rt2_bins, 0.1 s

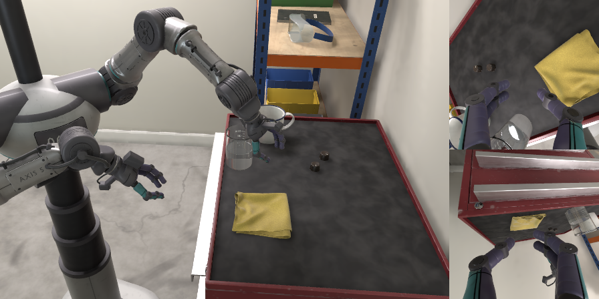R 374 78 1076, 32 66 -69, -83 54 14, 21, tips 0 -16 96, 8 16 97, -8 15 97. L 437 327 1083, 27 40 -87, 10 -92 -39, 31, tips 0 21 96, 8 -22 97, -8 -22 97. Camera 891 -208 1573, -62 54 -57, 65 76 1

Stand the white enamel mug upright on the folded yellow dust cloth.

0 126 126 129 128 128 128 192 128 128 128 128 128 128 128 128 128 115 137 131 132 132 116 165 128 131 129 128 127 128 128 128 128
